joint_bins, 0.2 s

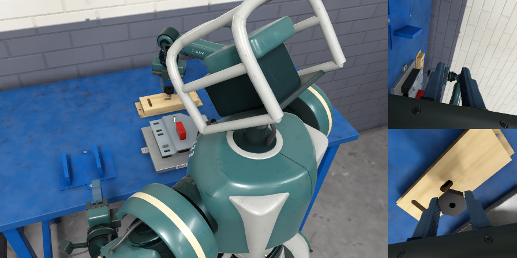R joints 69 42 -64 68 -108 95 -98, 566 -327 81, 0 0 -100, -86 -51 0, 38. L joints 63 80 -121 144 -78 -51 -146, 345 159 163, 83 -55 1, -1 0 100, 24. Torso joints 423. Base. Camera -186 436 920, 46 -55 -70, -75 -66 3

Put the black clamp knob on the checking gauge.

135 131 128 135 132 136 109 1 128 128 128 128 128 128 128 56 128 128 128 128
